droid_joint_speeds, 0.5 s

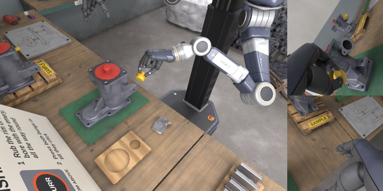R joints 56 99 -58 93 75 -112 99, 499 -293 270, 11 33 -94, 47 -85 -24, 96, tips 15 -12 123, 21 106 124, 4 106 125, -13 107 122, -28 104 102. L joints 42 49 -76 119 26 -53 6, 504 8 141, 60 -17 -78, -46 73 -51, 5, tips 15 -33 124, 16 -60 125, 7 -45 63, -10 -43 56, -22 -42 50. Torso joints 480. Camera 891 413 602, -47 -49 -73, -72 69 0

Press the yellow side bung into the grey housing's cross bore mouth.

[0.00, 0.00, 0.00, 0.00, 0.00, 0.00, 0.00, 0.00, 0.000, 0.000, 0.000, 0.000, 0.000, 0.000, 0.000, 0.000, 0.000, 0.000, 0.000, 0.000, 0.000, 0.000, 0.000, -0.43, 0.10, -0.16, -0.14, -0.38, 0.13, -0.20, 1.00, 0.000, 0.000, 0.000, 0.000, 0.000, 0.000, 0.000, 0.000, 0.000, 0.000, 0.000, 0.000, 0.000, 0.000, 0.000, -0.001]
